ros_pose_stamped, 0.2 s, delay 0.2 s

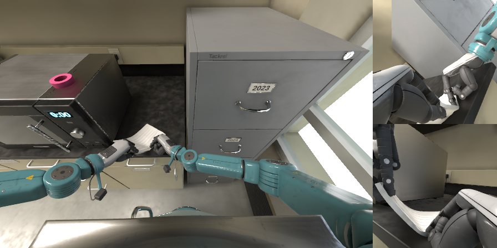R 417 162 909, 12 76 -64, 85 26 46, 0, tips 21 44 81, 17 48 125, 6 43 75. L 355 207 976, 37 -23 -90, -76 49 -44, 0, tips 14 -39 125, 17 -51 126, 7 -44 63. Camera 116 -1 1450, 63 -1 -78, -2 -100 0
right_pose: {position: {x: 0.4166, y: 0.1621, z: 0.9088}, orientation: {x: -0.467, y: -0.777, z: -0.392, w: 0.161}}
right_gripper: {position: 0.0000}
right_thumb: {thumb_x: 0.0211, thumb_y: 0.0442, thumb_z: 0.0806}
right_index: {index_x: 0.0171, index_y: 0.0484, index_z: 0.1246}
right_middle: {middle_x: 0.0061, middle_y: 0.0434, middle_z: 0.0746}
left_pose: {position: {x: 0.3546, y: 0.2075, z: 0.9764}, orientation: {x: -0.467, y: 0.855, z: -0.195, w: 0.110}}
left_gripper: {position: 0.0000}
left_thumb: {thumb_x: 0.0144, thumb_y: -0.0393, thumb_z: 0.1254}
left_index: {index_x: 0.0167, index_y: -0.0513, index_z: 0.1256}
left_middle: {middle_x: 0.0066, middle_y: -0.0443, middle_z: 0.0631}

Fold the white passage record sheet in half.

right_pose: {position: {x: 0.4163, y: 0.1612, z: 0.9045}, orientation: {x: -0.468, y: -0.778, z: -0.388, w: 0.160}}
right_thumb: {thumb_x: 0.0214, thumb_y: 0.0445, thumb_z: 0.0809}
right_index: {index_x: 0.0171, index_y: 0.0440, index_z: 0.1225}
right_middle: {middle_x: 0.0060, middle_y: 0.0438, middle_z: 0.0747}
left_pose: {position: {x: 0.3757, y: 0.1936, z: 0.9947}, orientation: {x: -0.477, y: 0.872, z: -0.094, w: 0.050}}
left_gripper: {position: 0.0001}
left_thumb: {thumb_x: 0.0187, thumb_y: -0.0696, thumb_z: 0.1117}
left_index: {index_x: 0.0220, index_y: -0.0239, index_z: 0.1121}
left_middle: {middle_x: 0.0066, middle_y: -0.0444, middle_z: 0.0627}
